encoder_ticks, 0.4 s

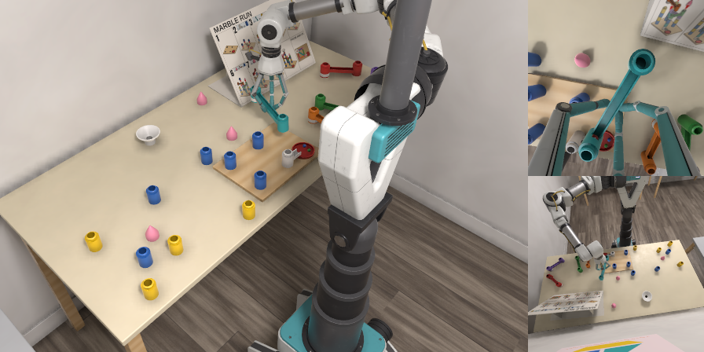R joints 97 56 -115 88 -85 71 -41, 539 -306 866, -2 2 -100, -34 -94 -2, 15, tips 0 -20 200, 6 9 197, -5 10 197. Torso joints 376. Base. Camera -320 688 1873, 47 -52 -71, -75 -67 0
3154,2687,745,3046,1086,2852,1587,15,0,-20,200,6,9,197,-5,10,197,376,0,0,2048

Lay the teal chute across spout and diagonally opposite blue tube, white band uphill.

3173,2657,750,3159,1076,2864,1384,0,0,0,193,-5,-2,191,6,-3,191,376,0,0,2048
